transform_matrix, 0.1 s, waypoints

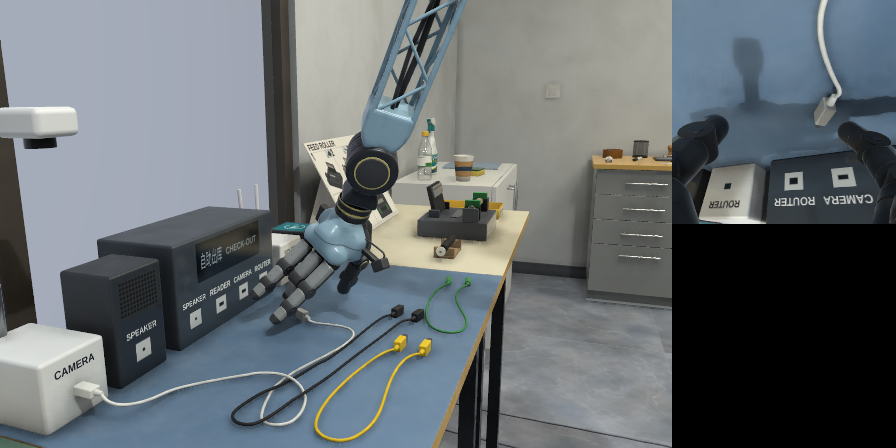R 742 -312 41, 35 -30 -88, 65 76 0, 102, tips 0 -64 176, 30 123 159, 0 62 178, -30 123 158. Camera 603 678 382, 11 -97 -21, -99 -11 -1
matrix: -0.676 0.646 0.354 0.742 0.569 0.763 -0.305 -0.312 -0.467 -0.005 -0.884 0.041; gripper: 0.102; thumb: 0.000 -0.064 0.176; index: 0.030 0.123 0.159; middle: 0.000 0.062 0.178; ring: -0.030 0.123 0.158

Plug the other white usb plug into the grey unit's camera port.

matrix: -0.680 0.644 0.351 0.739 0.566 0.765 -0.307 -0.314 -0.466 -0.010 -0.885 0.030; gripper: 0.103; thumb: 0.000 -0.064 0.175; index: 0.030 0.125 0.156; middle: 0.000 0.061 0.179; ring: -0.030 0.125 0.157
